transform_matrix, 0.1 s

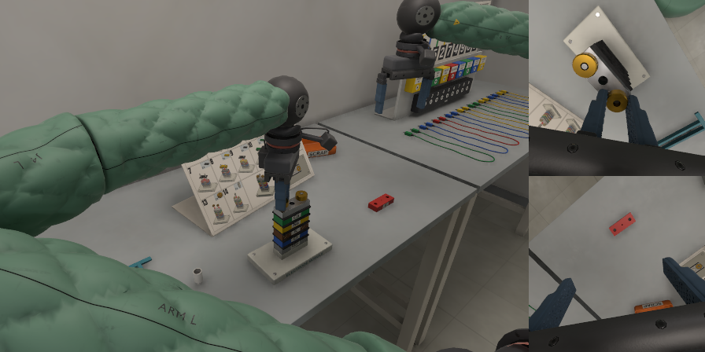R 684 -51 282, 0 0 -100, 0 100 0, 110. L 529 309 168, 0 0 -100, -87 50 0, 24. Camera -14 489 561, 83 -22 -51, -26 -96 -2
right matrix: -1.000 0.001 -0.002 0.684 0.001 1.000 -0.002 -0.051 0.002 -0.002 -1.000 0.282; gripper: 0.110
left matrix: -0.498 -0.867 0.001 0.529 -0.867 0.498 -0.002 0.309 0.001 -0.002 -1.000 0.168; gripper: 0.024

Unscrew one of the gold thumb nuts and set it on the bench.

right matrix: -1.000 0.000 -0.001 0.683 0.000 1.000 -0.001 -0.051 0.001 -0.001 -1.000 0.282
left matrix: -0.040 -0.999 0.000 0.529 -0.999 0.040 -0.002 0.309 0.002 0.000 -1.000 0.170; gripper: 0.000
